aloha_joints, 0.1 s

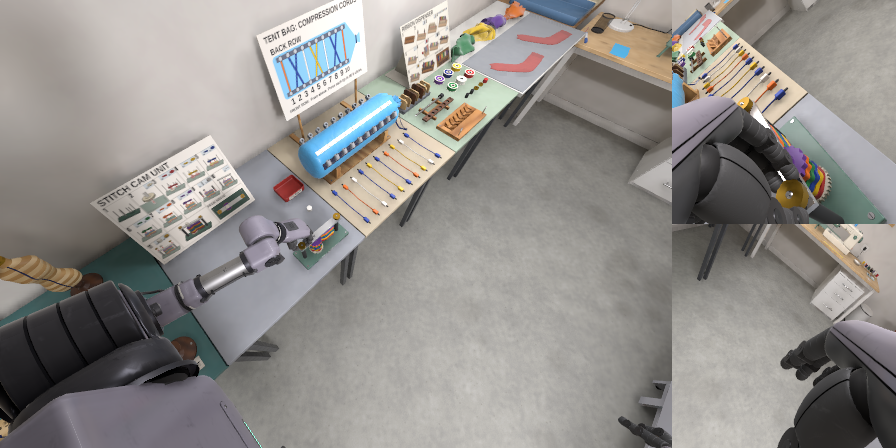R joints -8 59 125 41 -69 32, 455 -425 329, 0 0 -100, 100 0 0, 96, tips 15 -12 123, 26 105 124, 5 106 125, -16 106 122, -40 102 103. L joints -24 28 115 24 -52 4, 362 366 128, 0 0 -100, -99 15 0, 21, tips 15 -27 125, 22 -63 126, 5 -63 126, -11 -40 66, -27 -38 59. Torso joints 802. Base. Head 45 62. Camera 205 45 916, 33 33 -88, 71 -71 0
[-0.417, 0.494, 2.014, 0.412, -0.910, 0.065, 0.22, 0.015, -0.027, 0.125, 0.022, -0.063, 0.126, 0.005, -0.063, 0.126, -0.011, -0.040, 0.066, -0.027, -0.038, 0.059, -0.137, 1.022, 2.181, 0.708, -1.196, 0.553, 1.00, 0.015, -0.012, 0.123, 0.026, 0.105, 0.124, 0.005, 0.106, 0.125, -0.016, 0.106, 0.122, -0.040, 0.102, 0.103, 0.802, 0.000, 0.000, 0.000, 0.786, 1.083]

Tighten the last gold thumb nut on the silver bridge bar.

[-0.418, 0.495, 2.014, 0.412, -0.909, 0.065, 0.03, 0.017, -0.050, 0.117, 0.021, -0.049, 0.121, 0.005, -0.054, 0.121, -0.011, -0.040, 0.063, -0.027, -0.038, 0.057, -0.136, 1.021, 2.181, 0.708, -1.197, 0.553, 1.00, 0.015, -0.012, 0.123, 0.026, 0.105, 0.124, 0.005, 0.106, 0.125, -0.016, 0.106, 0.122, -0.040, 0.102, 0.103, 0.802, 0.000, 0.000, 0.000, 0.788, 1.080]
